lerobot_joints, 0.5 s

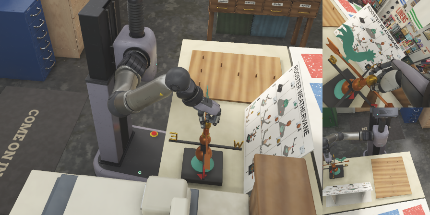R joints 140 79 83 71 -83 -98 -15, 426 -468 1025, 0 1 -100, 99 17 0, 5, tips 1 26 105, 24 48 106, 5 38 60, -8 35 52. Torso joints 572. Base. Camera 486 -1252 1799, -19 71 -67, 97 25 -1
{"j1.pos": 139.8, "j2.pos": 78.7, "j3.pos": 83.1, "j4.pos": 70.8, "j5.pos": -83.4, "j6.pos": -97.6, "j7.pos": -14.5, "grip.pos": 6, "thumb_x.pos": 0.6, "thumb_y.pos": 25.7, "thumb_z.pos": 104.6, "index_x.pos": 24.0, "index_y.pos": 48.4, "index_z.pos": 105.6, "middle_x.pos": 5.4, "middle_y.pos": 37.7, "middle_z.pos": 59.8, "ring_x.pos": -8.2, "ring_y.pos": 34.8, "ring_z.pos": 51.9, "t1.pos": 572.4, "forward.pos": 0.0, "left.pos": 0.0, "turn_left.pos": 0.0}

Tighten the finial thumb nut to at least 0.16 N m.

{"j1.pos": 139.8, "j2.pos": 78.7, "j3.pos": 83.1, "j4.pos": 70.9, "j5.pos": -83.4, "j6.pos": -97.6, "j7.pos": -14.4, "grip.pos": 1, "thumb_x.pos": 15.2, "thumb_y.pos": 30.8, "thumb_z.pos": 102.6, "index_x.pos": 14.4, "index_y.pos": 44.2, "index_z.pos": 103.4, "middle_x.pos": 5.4, "middle_y.pos": 37.6, "middle_z.pos": 59.9, "ring_x.pos": -8.2, "ring_y.pos": 34.8, "ring_z.pos": 51.2, "t1.pos": 572.4, "forward.pos": 0.0, "left.pos": 0.1, "turn_left.pos": 0.0}
